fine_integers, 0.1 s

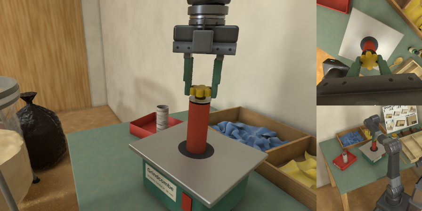R 459 -246 261, 0 0 -100, 28 -96 0, 41. Camera 84 -404 377, 77 54 -35, 58 -82 1
45858,-24612,26139,-31105,-4390,36,4055

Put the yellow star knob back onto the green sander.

45862,-24600,26083,-31102,-4362,44,5955
